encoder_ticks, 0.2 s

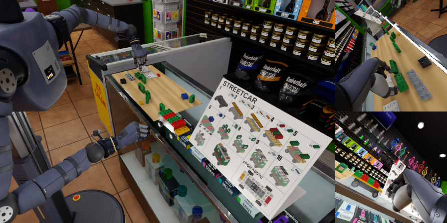R joints 0 36 -53 114 -91 -33 112, 455 -49 73, 78 37 -50, 45 21 87, 0, tips 21 44 80, 17 48 125, 6 43 74, -10 40 66, -22 39 60. L joints 91 94 -116 74 138 -66 -98, 363 581 79, 0 0 -100, -51 86 0, 27, tips 15 -17 124, 15 -76 125, 6 -43 74, -10 -40 66, -21 -39 59. Torso joints 865. Base. Camera 511 -748 674, 2 82 -58, 100 -3 0
2052,2457,1450,3340,1015,1670,3318,0,21,44,80,17,48,125,6,43,74,-10,40,66,-22,39,60,3085,3115,726,2888,3617,1300,930,27,15,-17,124,15,-76,125,6,-43,74,-10,-40,66,-21,-39,59,865,0,0,2048

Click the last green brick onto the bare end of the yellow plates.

2052,2457,1450,3340,1015,1670,3318,0,21,45,80,17,48,125,6,43,74,-10,40,66,-22,39,60,3084,3114,725,2886,3618,1300,928,14,15,-26,124,15,-64,125,6,-43,73,-10,-40,65,-21,-39,59,865,0,0,2048
